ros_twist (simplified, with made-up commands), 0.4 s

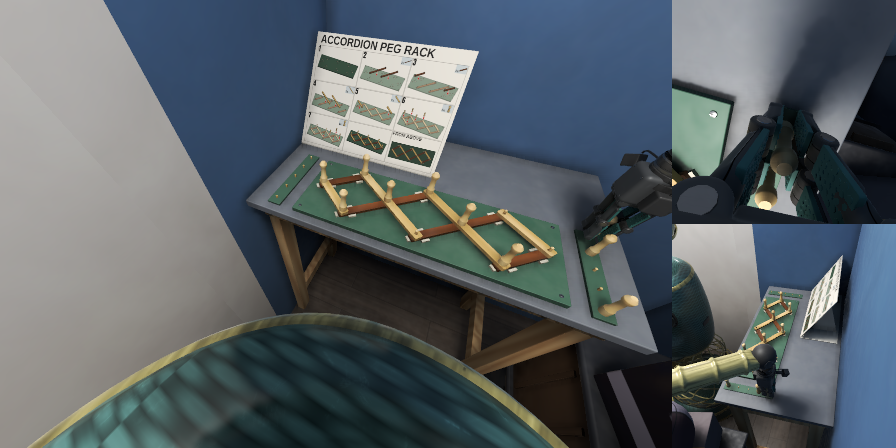R 670 -306 27, 0 1 -100, 6 -100 -1, 14. Base. Camera 118 36 435, 56 30 -77, 47 -88 0

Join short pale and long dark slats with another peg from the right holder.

twist: {linear: {x: -0.005, y: 0.135, z: 0.098}, angular: {x: 0.00, y: 0.00, z: 0.00}}
gripper: {position: 0.000}
cmd_vel: {linear: {x: 0.000, y: 0.000}, angular: {z: 0.000}}
